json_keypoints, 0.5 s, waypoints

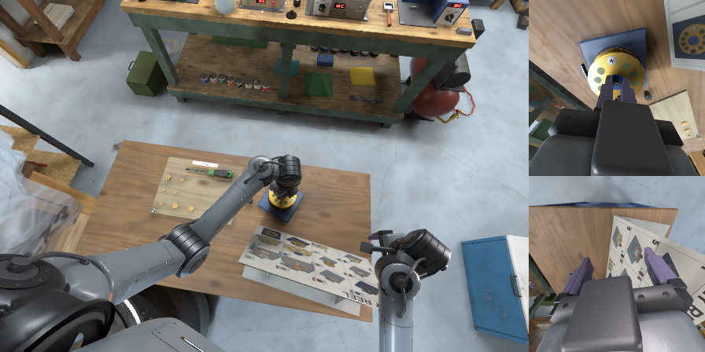R 401 -245 198, 0 0 -100, -86 -52 0, 94. L 476 92 94, 0 0 -100, -91 42 0, 17. Base. Camera 210 27 912, 33 18 -93, 47 -88 0
{"right": {"points": [401.2, -245.6, 318.3, 450.0, -216.1, 198.3, 352.3, -274.8, 198.4]}, "left": {"points": [476.3, 91.9, 213.9, 459.3, 99.5, 94.0, 492.5, 83.9, 93.9]}, "base": [0.0, 0.0, 0.000]}

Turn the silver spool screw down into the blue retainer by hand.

{"right": {"points": [401.2, -245.5, 318.3, 450.0, -216.0, 198.3, 352.3, -274.7, 198.3]}, "left": {"points": [476.7, 92.2, 214.2, 462.0, 81.7, 94.2, 491.3, 103.9, 94.2]}, "base": [0.4, -0.2, 0.000]}
